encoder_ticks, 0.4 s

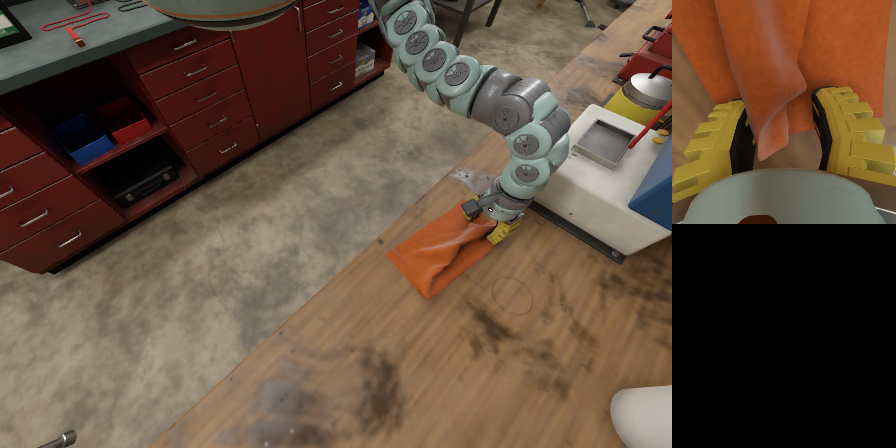R joints 1 12 34 10 49 -32 102, 510 -311 14, 0 0 -100, -53 85 0, 41. Torso joints 736. Camera 202 -629 522, -1 52 -85, 100 2 0
2059,2181,2430,2162,2608,1679,3205,41,736

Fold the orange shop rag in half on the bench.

2059,2180,2428,2161,2609,1680,3205,37,736
